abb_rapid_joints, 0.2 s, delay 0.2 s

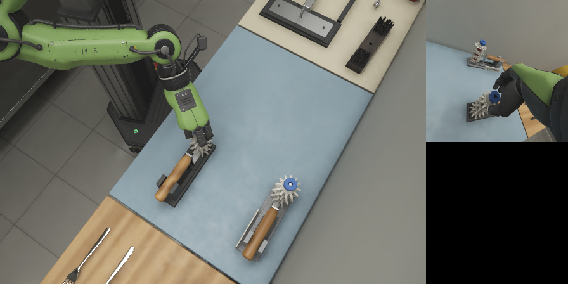R joints -30 47 119 -73 83, 322 -419 153, 2 -4 -100, 60 -80 4, 40, tips 15 19 124, 24 73 125, 7 73 125, -10 41 62. Torso joints 944. Base. Camera 438 -731 916, -9 35 -93, 98 22 -1
MoveAbsJ [-30.5,47.0,118.6,-72.6,83.3], vmax, fine, tool0;
g_MoveTo 39.5;
Set_thumb [14.8,18.7,123.9];
Set_index [23.9,73.3,125.3];
Set_middle [6.5,73.2,125.0];
Set_ring [-10.0,40.8,61.5];
Set_torso [943.8];
Set_base [0.0,0.0,0.0];

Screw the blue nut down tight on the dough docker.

MoveAbsJ [-44.4,64.1,114.9,-36.1,59.8], vmax, fine, tool0;
g_MoveTo 37.3;
Set_thumb [14.8,21.9,124.3];
Set_index [23.9,71.0,125.3];
Set_middle [6.5,71.0,125.0];
Set_ring [-10.0,40.2,65.3];
